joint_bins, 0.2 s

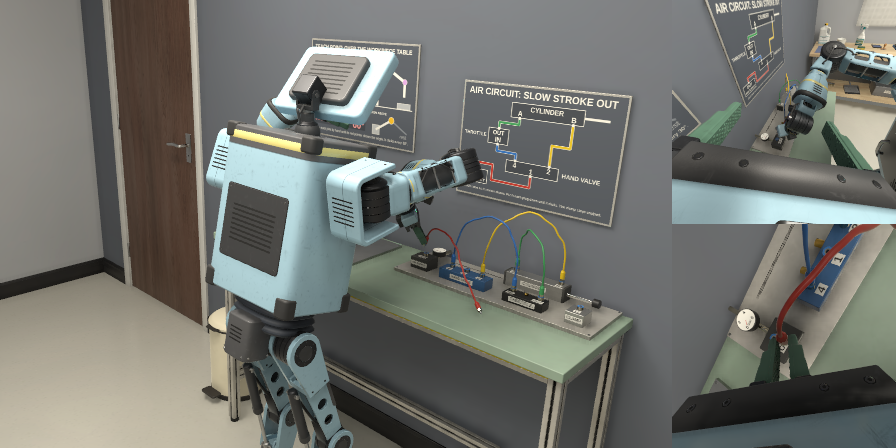R joints 111 12 -115 100 67 -82 144, 497 -70 122, 45 -26 -86, -73 -66 -18, 13. L joints 80 55 -23 122 -71 66 -17, 390 159 499, 34 -88 -32, -93 -26 -26, 110. Torso joints 499. Base. Camera -1138 -1263 812, 68 66 -31, 70 -71 2

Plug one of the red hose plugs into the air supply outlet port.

126 102 118 96 132 113 103 0 130 127 128 128 128 128 129 255 127 128 128 128
